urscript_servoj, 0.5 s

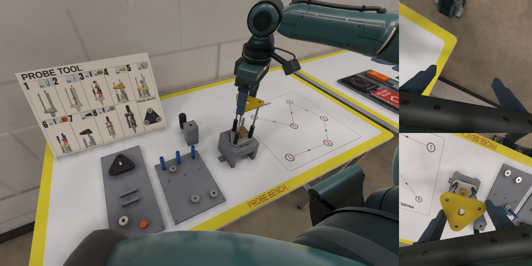R joints 108 68 -102 107 98 -92 7, 425 -338 1041, 0 0 -100, -52 85 0, 76. L joints 89 96 -94 136 -94 86 -123, 278 360 967, 0 -1 -100, -29 96 -1, 110. Torso joints 423. Base. Head -26 46. Camera 102 -35 1352, 63 -30 -72, -43 -90 0
servoj([1.8808, 1.1870, -1.7811, 1.8687, 1.7046, -1.6137, 0.1202]) # right
rq_move(79) # right
servoj([1.5507, 1.6789, -1.6440, 2.3779, -1.6329, 1.5013, -2.1465]) # left
rq_move(0) # left
set_torso([0.423])
set_base([0.000, 0.000, 0.0000])
set_head([-0.4498, 0.7978])

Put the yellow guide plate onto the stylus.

servoj([1.8694, 1.1856, -1.7843, 1.8708, 1.6970, -1.6008, 0.1234]) # right
rq_move(102) # right
set_base([0.000, 0.000, 0.0002])
